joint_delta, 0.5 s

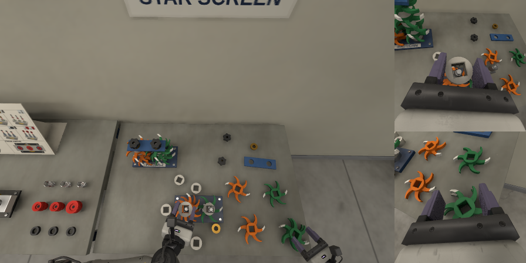R joints -12 69 -85 86 -111 -63 -19, 107 -441 94, 79 41 -45, 46 -89 0, 67. L joints -4 33 -81 128 -58 -71 -106, 211 44 238, 85 -26 -46, -30 -96 0, 51. Torso joints 592. Base. Head 0 66. Camera 219 0 918, 41 0 -91, 0 -100 0

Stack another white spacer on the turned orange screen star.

R521452476426499485524500 L507489493384464548600492 T501 B500500500 E500500
